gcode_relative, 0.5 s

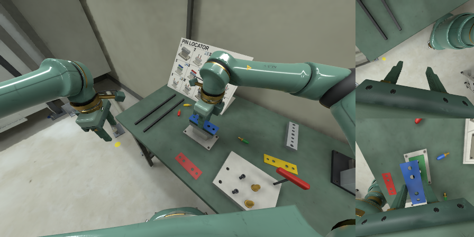R 425 -138 137, 0 0 -100, 69 -72 0, 39. L 414 215 143, -1 -2 -100, -100 -1 1, 61. Base. Camera 149 -7 502, 63 -6 -77, -9 -100 0

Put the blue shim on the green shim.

T1 G91 G1 X14.6 Y-8.4 Z-9.5 A0.0 B0.2 C-0.1 S29.4
